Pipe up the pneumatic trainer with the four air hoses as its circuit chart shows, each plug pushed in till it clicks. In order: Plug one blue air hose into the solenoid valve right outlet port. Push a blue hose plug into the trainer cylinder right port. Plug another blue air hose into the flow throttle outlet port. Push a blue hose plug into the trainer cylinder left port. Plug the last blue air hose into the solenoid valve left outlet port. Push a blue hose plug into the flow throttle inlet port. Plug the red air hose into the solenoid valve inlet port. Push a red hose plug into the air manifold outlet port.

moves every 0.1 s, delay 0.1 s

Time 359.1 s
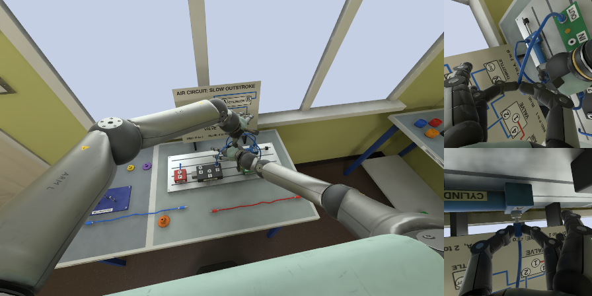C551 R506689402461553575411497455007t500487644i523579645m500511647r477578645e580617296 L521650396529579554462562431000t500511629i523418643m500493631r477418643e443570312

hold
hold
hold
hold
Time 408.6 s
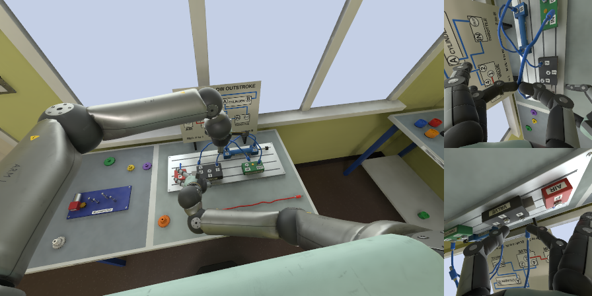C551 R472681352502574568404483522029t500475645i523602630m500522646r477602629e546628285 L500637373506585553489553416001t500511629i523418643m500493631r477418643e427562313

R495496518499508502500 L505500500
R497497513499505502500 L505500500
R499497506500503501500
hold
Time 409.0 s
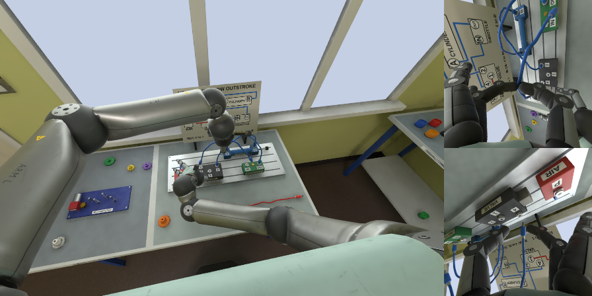C551 R471680359506575566407481531029t500475645i523602630m500522646r477602629e541627285 L502638373506585553489553416001t500511629i523418643m500493631r477418643e429562313

hold
hold
hold
hold
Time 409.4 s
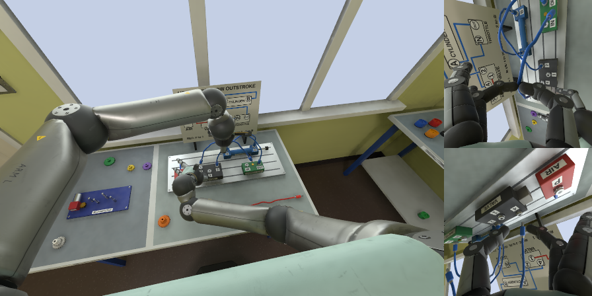C551 R471680359506574567407480531029t500475645i523602630m500522646r477602629e540627286 L502638373506585553489553416001t500511629i523418643m500493631r477418643e429562313

R500499499
hold
hold
hold
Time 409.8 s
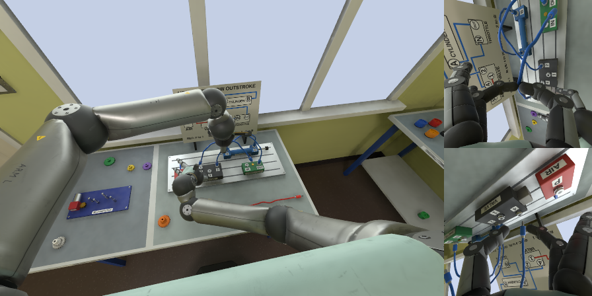C551 R470680359506574567407481531029t500475645i523602630m500522646r477602629e540627286 L502638373506585553489553416001t500511629i523418643m500493631r477418643e429562313

hold
hold
hold
hold
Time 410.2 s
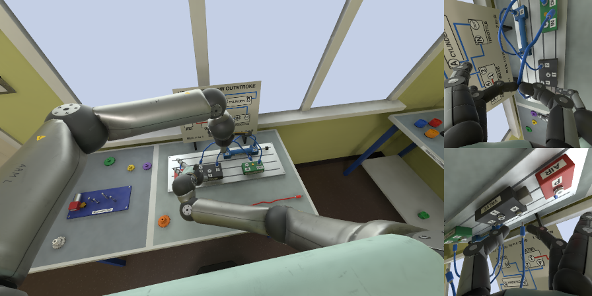C551 R470680359506574567407480531029t500475645i523602630m500522646r477602629e540627286 L502638373506585553489553416001t500511629i523418643m500493631r477418643e429562313

hold
hold
hold
hold
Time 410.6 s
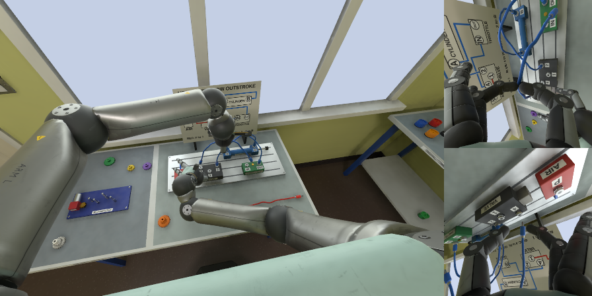C551 R470680359506574567407480531029t500475645i523602630m500522646r477602629e540627286 L502638373506585553489553416001t500511629i523418643m500493631r477418643e429562313

hold
hold
hold
hold
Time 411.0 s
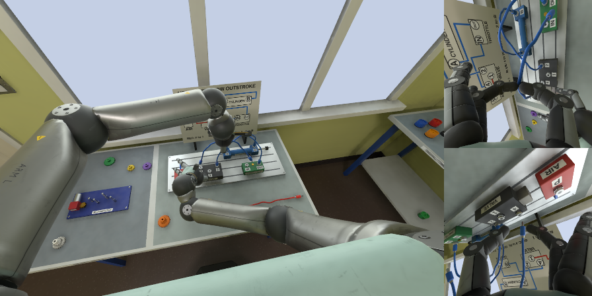C551 R470680359506574567407480531029t500475645i523602630m500522646r477602629e540627286 L502638373506585553489553416001t500511629i523418643m500493631r477418643e429562313

hold
hold
hold
hold
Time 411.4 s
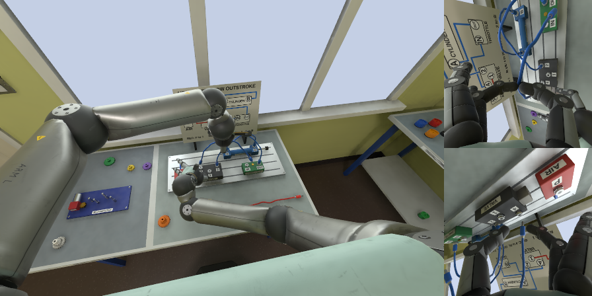C551 R470680359506574567407480531029t500475645i523602630m500522646r477602629e540627286 L502638373506585553489553416001t500511629i523418643m500493631r477418643e429562313

hold
hold
hold
hold
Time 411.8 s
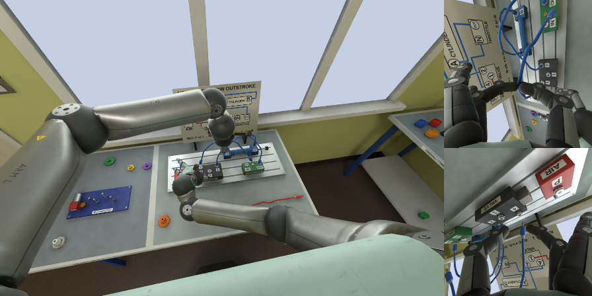C551 R470680359506574567407480531029t500475645i523602630m500522646r477602629e540627286 L502638373506585553489553416001t500511629i523418643m500493631r477418643e429562313

hold
hold
hold
hold
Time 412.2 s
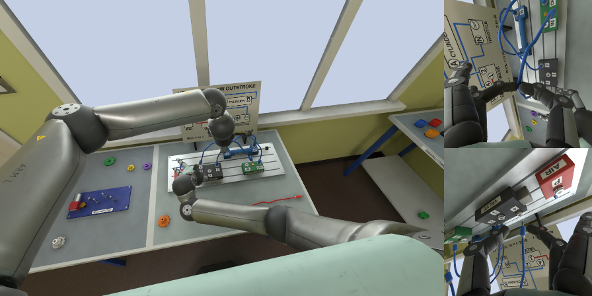C551 R470680359506574567407480531029t500475645i523602630m500522646r477602629e540627286 L502638373506585553489553416001t500511629i523418643m500493631r477418643e429562313

hold
hold
hold
hold
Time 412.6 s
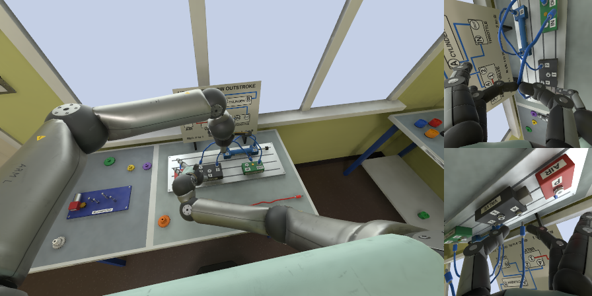C551 R470680359506574567407480531029t500475645i523602630m500522646r477602629e540627286 L502638373506585553489553416001t500511629i523418643m500493631r477418643e429562313

hold
R500500502499500501500
R500501506
R500501509499500502500
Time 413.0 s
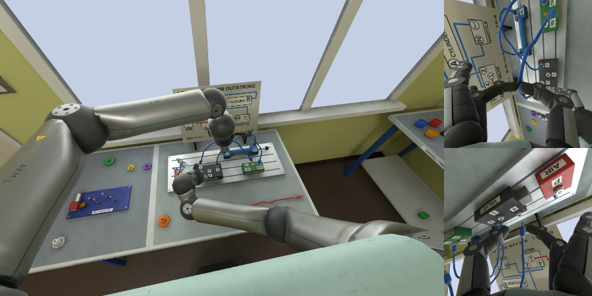C551 R470680360506575566407480531029t500475645i523602630m500522646r477602629e540627285 L502638373506585553489553416001t500511629i523418643m500493631r477418643e429562313

R500502512499501503500 L499499499
R501502513499501503500
R501502513499501503500
R502501513499501503500
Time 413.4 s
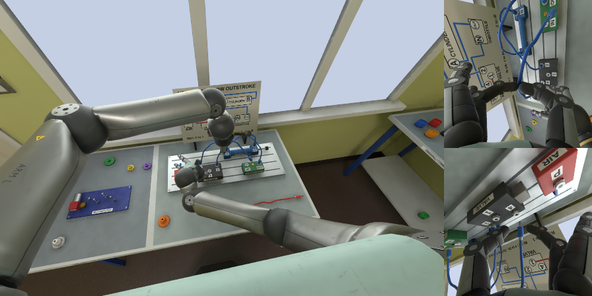C551 R471682366504577564408477533029t500475645i523602630m500522646r477602629e539628283 L502638373506585553489553416001t500511629i523418643m500493631r477418643e428562313

R502501513499500503500
R503501513
R504500512
R504499509
